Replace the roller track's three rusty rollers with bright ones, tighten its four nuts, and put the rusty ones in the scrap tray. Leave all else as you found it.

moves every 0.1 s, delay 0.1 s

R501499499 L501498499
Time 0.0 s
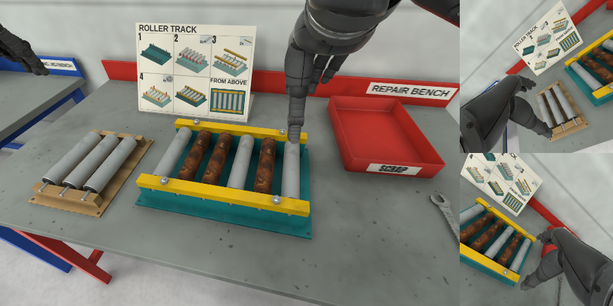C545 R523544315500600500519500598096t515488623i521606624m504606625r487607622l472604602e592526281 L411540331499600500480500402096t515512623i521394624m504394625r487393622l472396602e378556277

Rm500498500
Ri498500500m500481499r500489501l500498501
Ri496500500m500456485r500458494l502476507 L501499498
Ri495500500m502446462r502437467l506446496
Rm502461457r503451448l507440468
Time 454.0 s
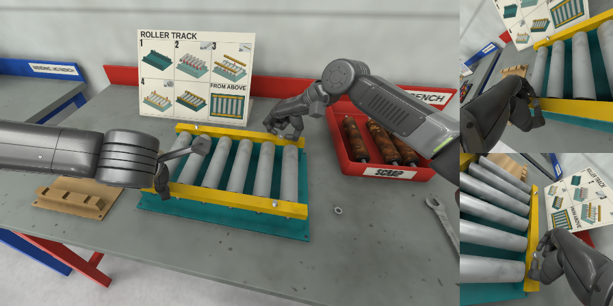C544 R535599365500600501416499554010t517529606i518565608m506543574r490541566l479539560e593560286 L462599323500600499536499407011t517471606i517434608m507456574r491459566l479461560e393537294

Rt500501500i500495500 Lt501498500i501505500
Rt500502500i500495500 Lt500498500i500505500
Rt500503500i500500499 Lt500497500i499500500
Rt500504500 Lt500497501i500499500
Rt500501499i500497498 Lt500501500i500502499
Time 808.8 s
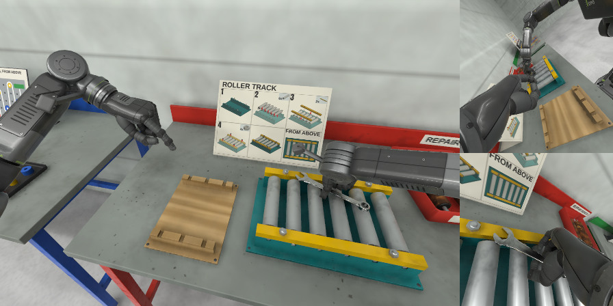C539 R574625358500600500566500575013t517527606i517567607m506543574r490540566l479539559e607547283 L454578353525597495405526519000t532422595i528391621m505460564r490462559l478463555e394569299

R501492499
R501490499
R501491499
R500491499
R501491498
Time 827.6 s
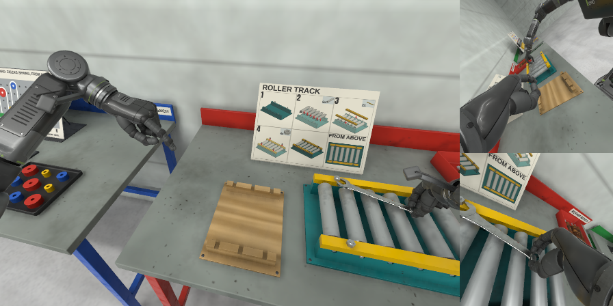C539 R624620338500600504553497585018t516531624i524563625m507565625r490543556l478542551e636549243 L454578354525597495405526519000t532422595i528391621m505460564r490462559l478463555e393570300

R499498498500502498500
R499498498
hold
hold
hold
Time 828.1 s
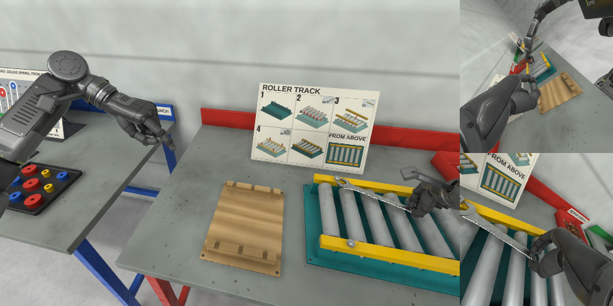C539 R624620337502600503554496584018t516531624i524563625m507565625r490543556l478542551e636549243 L454578354525597495405526519000t532422595i528391621m505460564r490462559l478463555e393570299

hold
R500499500
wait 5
R499499500
R499499501
R499498502
R499498502
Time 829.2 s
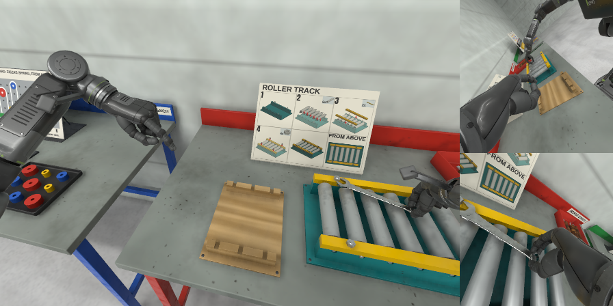C539 R624620338502600503554496584018t516531624i524563625m507565625r490543556l478542551e635549244 L454578354525597495405526519000t532422595i528391621m505460564r490462559l478463555e393570300

R500498501500499499500t503523492i499492498
R500498502
R499498501
R498499498
R496499497501502500500
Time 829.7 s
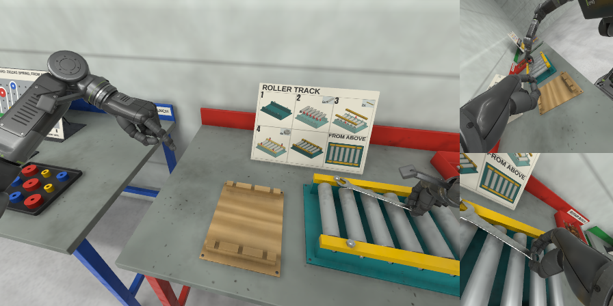C539 R624620338503600503554496584018t515531624i524563625m507565625r490543556l478542551e635549244 L454578354525597495405526519000t532422595i528391621m505460564r490462559l478463555e393570300

R495498496
R496498497500502500500
hold
hold
hold
hold
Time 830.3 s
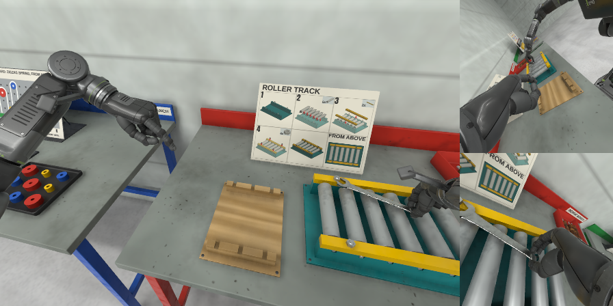C539 R623620337503600503556496583018t515531624i524563625m507565625r490543556l478542551e635549244 L454578354525597495405526519000t532422595i528391621m505460564r490462559l478463555e393570300

R498498499
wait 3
R500499499
hold
R500499498500501501500
hold
R501498498
hold
hold
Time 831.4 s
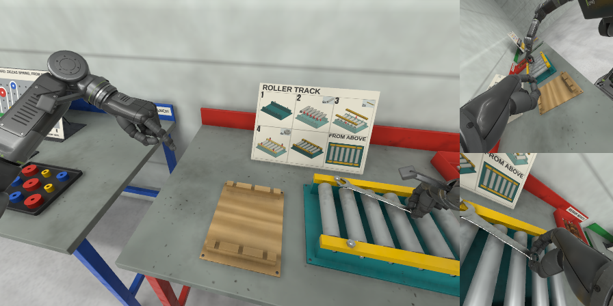C539 R623620337502600503557496582018t516531624i524563625m507565625r490543556l478542551e636550243 L454578354525597495405526519000t532422595i528391621m505460564r490462559l478463555e393570299

R501499499
hold
R501499500
hold
R500498500
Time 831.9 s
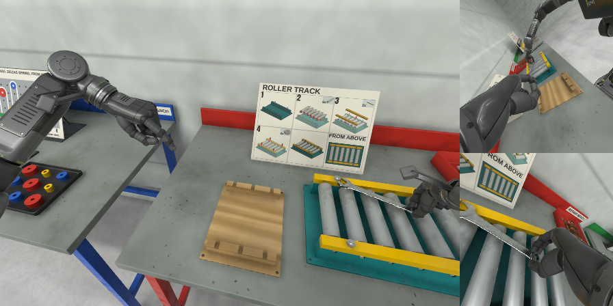C539 R624620337502600503557496582018t516531624i524563625m507565625r490543556l478542551e636550243 L454578354525597495405526519000t532422595i528391621m505460564r490462559l478463555e393570299

R499498500
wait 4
Rt504523491i498491497
hold
hold
R499499500
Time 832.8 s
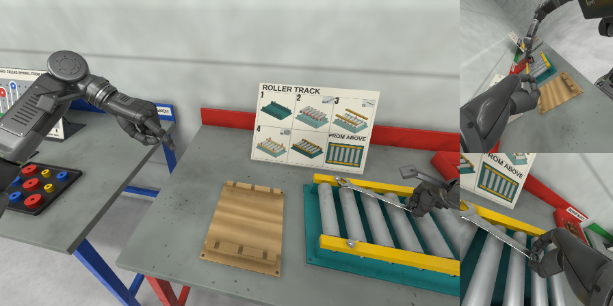C539 R624620337502600503557496582018t516531624i524563625m507565625r490543556l478542551e635550243 L454578354525597495405526519000t532422595i528391621m505460564r490462559l478463555e393570299

R499499501
R498499502
R497499503501500501500
R497499503
R497500501
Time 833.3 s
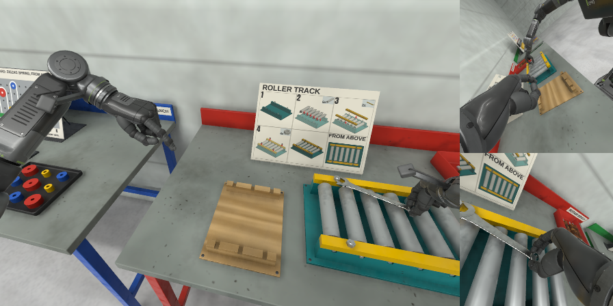C539 R623620338501600504557496582018t516532624i523563625m507565625r490543556l478542551e635550244 L454578354525597495405526519000t532422595i528391621m505460564r490462559l478463555e393570299

R497499501
R498499501
R498499502
R497499502501501499500
R497499502
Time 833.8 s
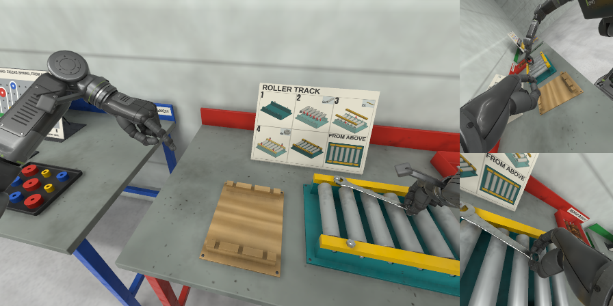C539 R622620339501600504557496582018t516532624i523563625m507565625r490543556l478542551e635550246 L454578354525597495405526519000t532422595i528391621m505460564r490462559l478463555e393570300

R497499501
R498499501501500500500
R498499501
R498499501
R497499502
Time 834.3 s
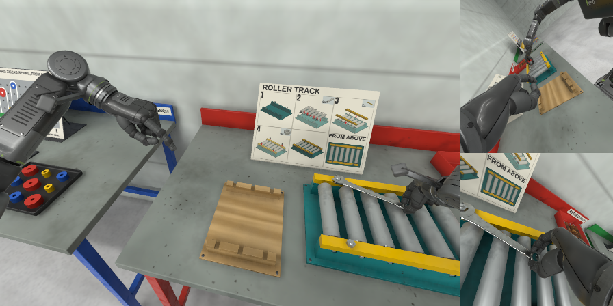C539 R621620341502600506557494582018t516532624i523563625m507565625r490543556l478542551e634550246 L454578354525597495405526519000t532422595i528391621m505460564r490462559l478463555e393570299

R497499501500500499500
hold
R500498499500500500500m499486494
R500498499
hold
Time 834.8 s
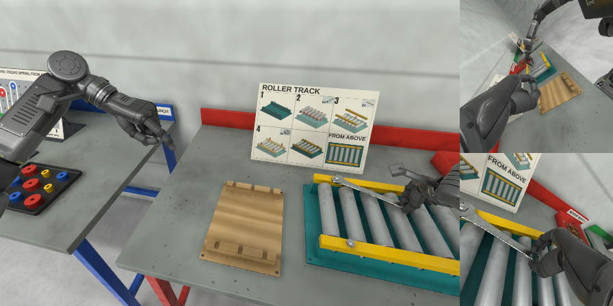C539 R620621341502600506557494582018t516532624i523563625m507565625r490543556l478542551e634550247 L454578354525597495405526519000t532422595i528391621m505460564r490462559l478463555e393570300

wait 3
R497497496500503500500
R494497492500506500500
R493497490500507500500
R493499490500507500500
R493499491500507500500
